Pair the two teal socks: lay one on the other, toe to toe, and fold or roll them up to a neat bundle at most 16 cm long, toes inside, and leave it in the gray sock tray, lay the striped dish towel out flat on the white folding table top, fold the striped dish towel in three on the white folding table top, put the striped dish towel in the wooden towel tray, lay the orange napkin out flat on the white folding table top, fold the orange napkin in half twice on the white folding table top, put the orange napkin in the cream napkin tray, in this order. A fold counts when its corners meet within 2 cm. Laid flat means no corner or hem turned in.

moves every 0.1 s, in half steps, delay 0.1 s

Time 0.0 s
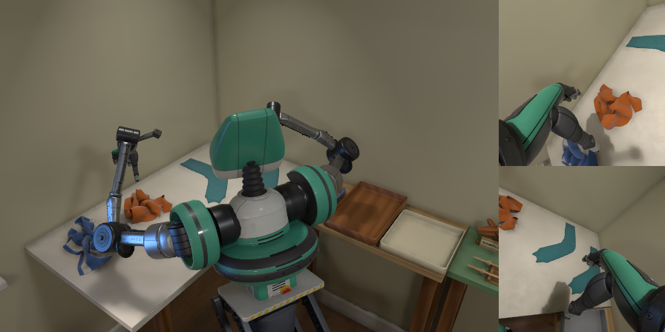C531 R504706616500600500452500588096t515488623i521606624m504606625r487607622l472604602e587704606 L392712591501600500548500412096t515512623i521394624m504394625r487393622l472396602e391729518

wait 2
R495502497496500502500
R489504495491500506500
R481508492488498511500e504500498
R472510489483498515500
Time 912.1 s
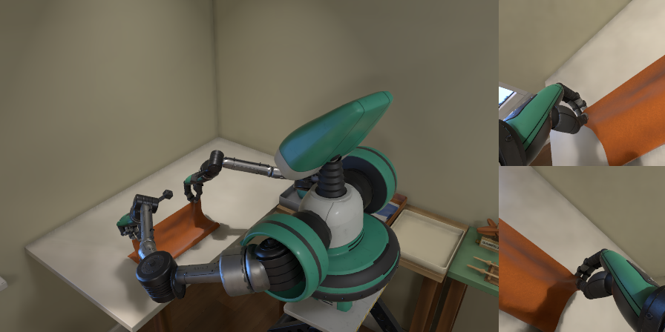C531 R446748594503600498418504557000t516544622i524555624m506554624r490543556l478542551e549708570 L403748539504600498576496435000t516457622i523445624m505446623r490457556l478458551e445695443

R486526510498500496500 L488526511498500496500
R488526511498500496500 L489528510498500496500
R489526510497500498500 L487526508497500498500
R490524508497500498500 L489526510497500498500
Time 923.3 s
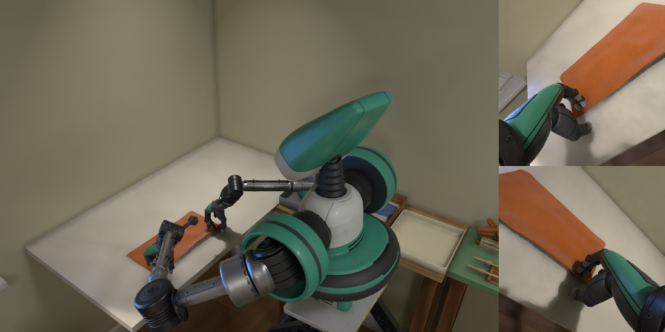C531 R469765574512599492418514556031t515523624i523570625m506570626r490540566l478539559e569717572 L428765522511599492575486435031t515476624i524431625m506430625r490460566l479461559e446702425

L501500498
R500500500
hold
R500496500t500498500i500503500m500502500 L500496500
R500480500t500492500i500508500m500508500 L500480500
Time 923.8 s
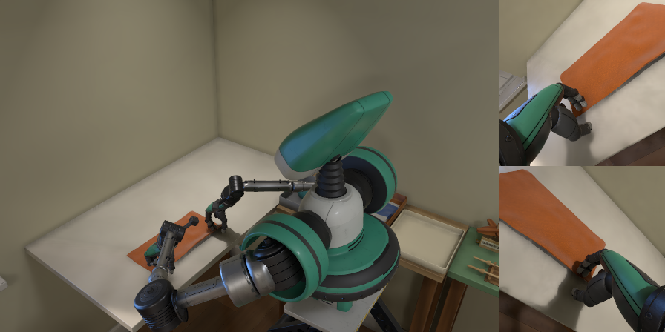C531 R469765574512599492419514556031t515523624i523570625m506570626r490540566l478539559e569717572 L429765522511599492575486435031t515476624i524431625m506430625r490460566l479461559e446702425

R500462500t500487500i500513500m500513500 L500460500e492480497
R497454498501490503500t500483500i500516500m500517500 L499452497502500501500
R489458498502480504500t500482500i500518500m500518500 L497454493502500504500
R473468494504472505500t500482500i500517500m500518500 L489460483504500505500
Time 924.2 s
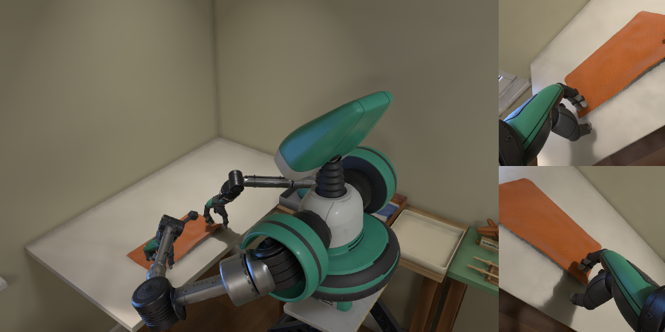C531 R469759574511599493417513554056t515512625i523582626m506583626r490540566l478539559e569716573 L428758521510599492575487435031t515476624i524431625m506430625r490460566l479461559e445699424

R458476492503468507500t501482499i500513500m500517500 L481468474504500505500
R449486486502464508500i500508499m500512499 L477476469504500505500
R445490486502464508500i500507498 L479478470504500505500
R449494486503464507500i500505499 L484482473504500505500
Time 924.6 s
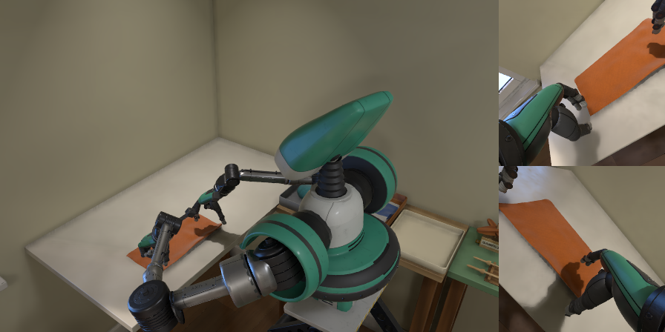C531 R459753572507600498405507530096t515489623i524602625m507605626r490540566l478539559e562713573 L424750516506600495575493435031t515476624i524431625m506430625r490460566l479461559e445695415

R454496487501464506500 L488486478
R457500486498464506500 L490488479503502502500
R458502484498464506500 L489486481
R458502484500464504500 L491488480502502501500
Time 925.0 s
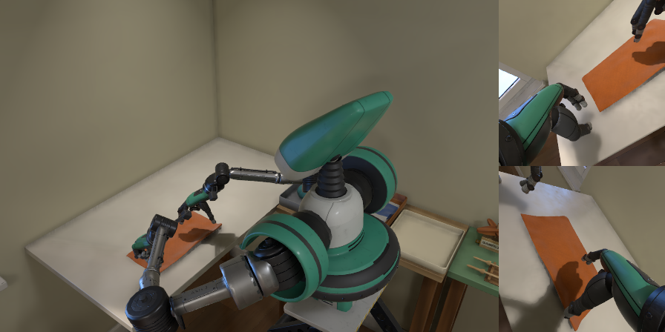C531 R450753569504600500400504506096t515488623i524606624m507606625r490540566l478539559e556712572 L422748511503600498575496434031t515476624i524431625m506430625r490460566l479461559e445694411

R458502484500464504500 L491490480501502503500
R458504484500464504500 L492492483501502503500
R459508486500464504500 L494492484502502501500
R462510485500466504500 L497494486502502501500
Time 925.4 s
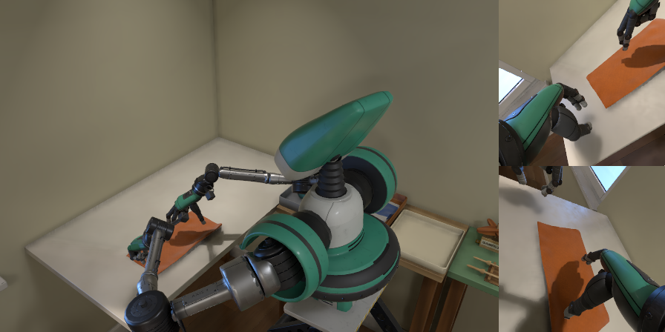C531 R441754565502600500402501479096t515488623i524606624m507606625r490540566l478539559e547710568 L419745507501600499574498433031t515476624i524431625m506430625r490460566l479461559e446692407

R465510484500470504500 L499496487
R473510487501478503500 L498496492502500501500
R481506492501484503500 L499498494
R491502496
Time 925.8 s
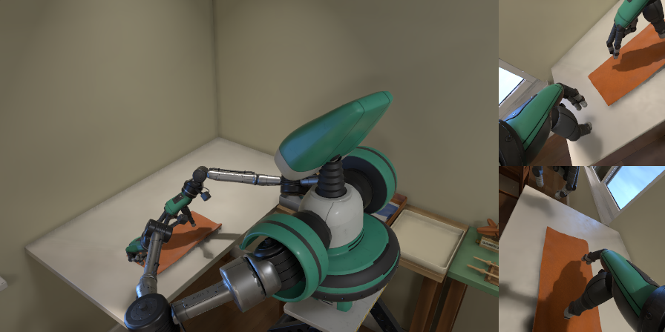C531 R433756562500600499409499458096t515488623i524606624m507606625r490540566l478539559e537707562 L419745505501600500574499432031t515476624i524431625m506430625r490460566l479461559e447691404

hold
hold
hold
hold
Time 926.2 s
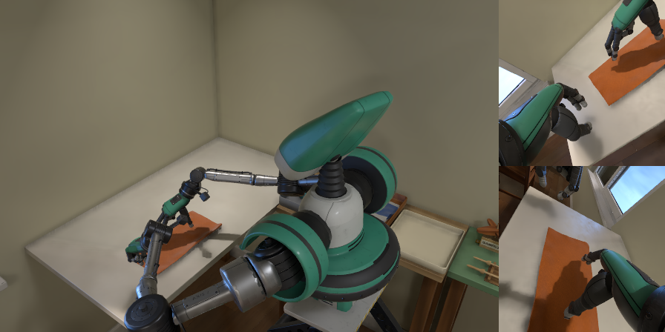C531 R432756562499600499411498455096t515488623i524606624m507606625r490540566l478539559e535706561 L419745505501600500574500433031t515476624i524431625m506430625r490460566l479461559e447691403

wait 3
Rt500499499i500501499
Rt500493497i499508496m499505498r500500506l501499501
Rt497485492i498515491m499513493r498509529l500500517
Rt499480487i498521485m498516489r497545548l497519540
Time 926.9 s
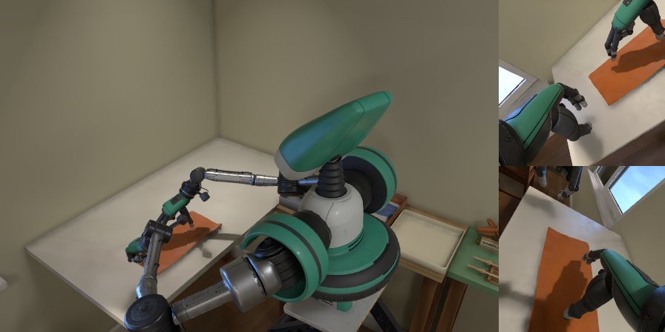C531 R432756562499600499411498455096t515481620i523613620m506611623r490540575l479538563e535706561 L419745505501600500574500433031t515476624i524431625m506430625r490460566l479461559e447691403

Rt499483487i498513489m498515488r496580535l492562539
Rt501490491i499510491m499510491r496577510l488583508
Rt501495495m499508493r502544494l490565485
Rr502519491l498530480
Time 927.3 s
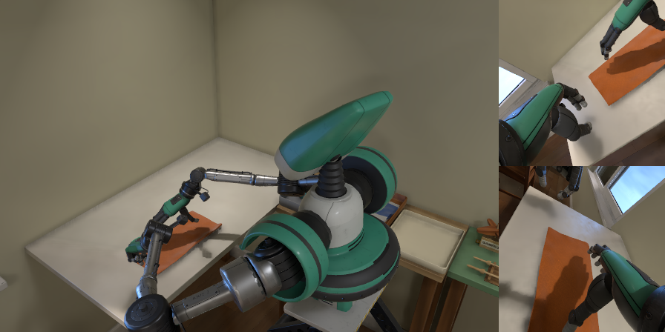C531 R432756562499600499411499455096t514465608i521628608m504626611r485618611l469608599e535706561 L419745505501600500574500432031t515476624i524431625m506430625r490460566l479461559e447691403

Rm500503498r502509495l502509491
R500504500
R500512500
R500522500l500501499
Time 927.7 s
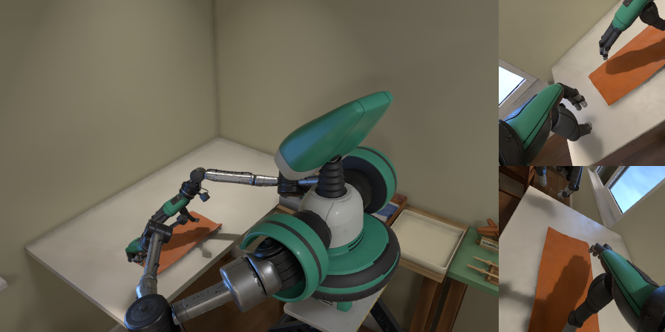C531 R432757562499600499411498455096t515463606i521630607m504630608r487631605l470624585e535706561 L419745505501600500574500433031t515476624i524431625m506430625r490460566l479461559e447691403

R499528502
R497532501
R500534500
R501534498502498501500
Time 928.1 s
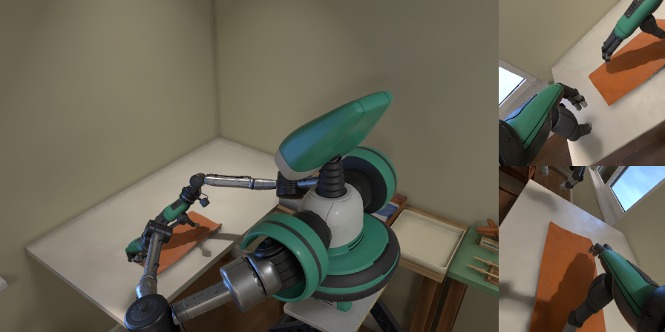C531 R431763562499600499411499455096t515463606i521630607m504630608r487631604l469625583e534707559 L419745505501600500574500433031t515476624i524431625m506430625r490460566l479461559e447691403

R500530500
R500524500
R500518500
R500512500
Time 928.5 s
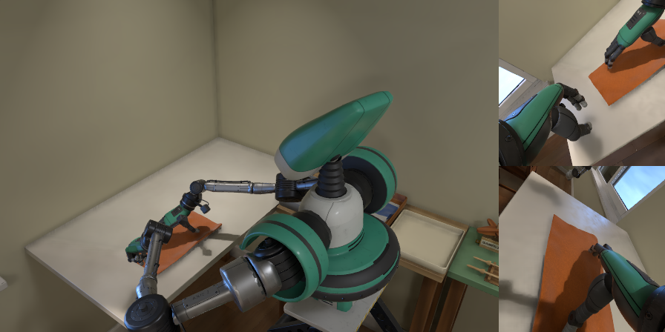C531 R431770562498600500411498454096t515463606i521630607m504630608r487631604l469625583e533709557 L419745505501600500574500433031t515476624i524431625m506430625r490460566l479461559e447691403

hold
hold
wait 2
R500502500
R500504500
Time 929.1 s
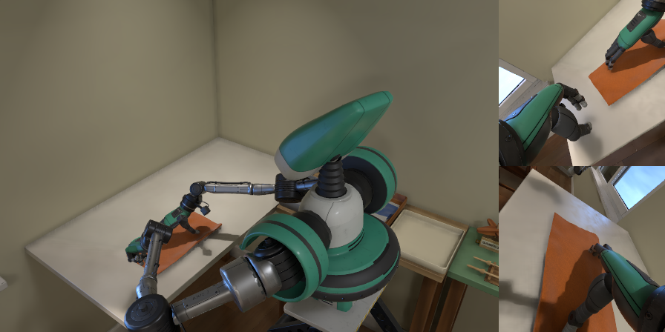C531 R431771562498600500411498454096t515463606i521630607m504630608r487631604l469625583e532709556 L419745505501600500574500433031t515476624i524431625m506430625r490460566l479461559e447691403

R500504500
R500504500
R500506500
Rt499501500
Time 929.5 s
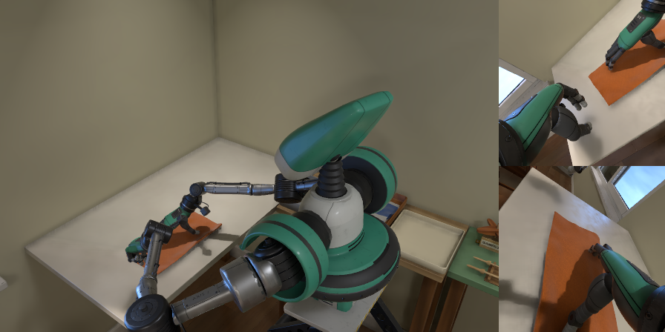C531 R431772562499600500411499454096t516463606i521630607m504630608r487631604l469625583e532709555 L419744504501600500574500433031t515476624i524431625m506430625r490460566l479461559e447691403

hold
L500500500
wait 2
R503504499497502501500t499502502
R503504499497506501500
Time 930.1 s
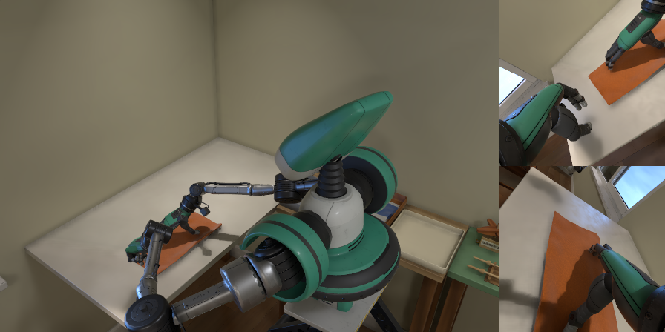C531 R431772562498600500411499454096t515463605i521630607m504630608r487631604l469625583e531709555 L419745504501600500574500432031t515476624i524431625m506430625r490460566l479461559e447691403

R502504501497512501500t500502502
R501506503499516502500
R501506503500520500500t502502502
R501506503499524502500t503502502
